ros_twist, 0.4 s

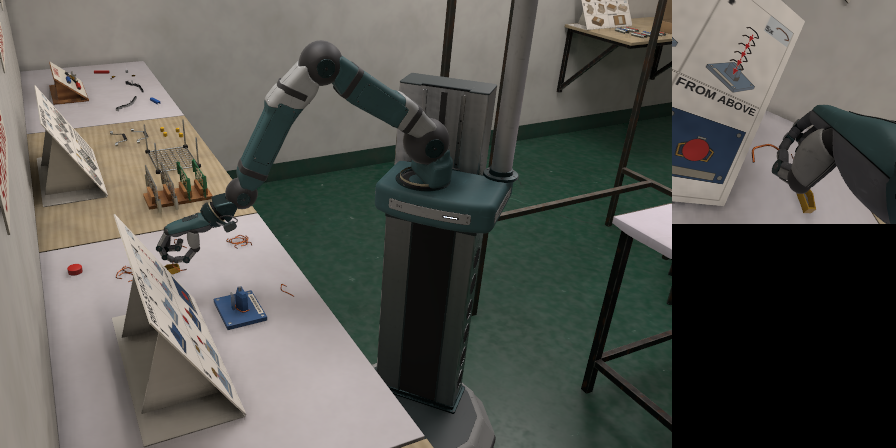R 494 -471 88, 33 -15 -93, 45 -84 30, 0, tips 18 40 106, 20 52 108, 7 45 63. Base. Camera 1541 435 916, -80 -37 -47, -42 91 2

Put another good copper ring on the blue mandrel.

twist: {linear: {x: -0.023, y: 0.232, z: 0.029}, angular: {x: 0.17, y: -0.15, z: 0.09}}
gripper: {position: 0.000}
thumb: {thumb_x: 0.000, thumb_y: 0.000, thumb_z: 0.000}
index: {index_x: 0.000, index_y: 0.000, index_z: 0.000}
middle: {middle_x: 0.000, middle_y: 0.000, middle_z: 0.000}
cmd_vel: {linear: {x: 0.000, y: 0.000}, angular: {z: 0.000}}
